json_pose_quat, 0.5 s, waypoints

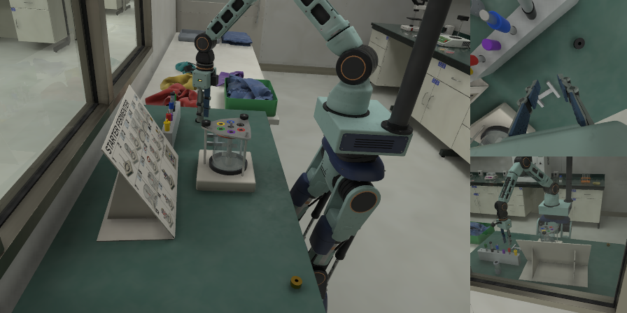R 501 -229 90, 0 0 -100, -34 -94 0, 46. Base. Camera 466 1045 642, -7 -86 -50, -100 4 8
{"arm": {"position": [0.501, -0.229, 0.090], "rotation": [0.001, 0.985, -0.173, 0.001], "gripper": 0.046}, "base": [0.000, 0.000, 0.000]}

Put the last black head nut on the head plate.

{"base": [-0.008, -0.070, 0.002]}
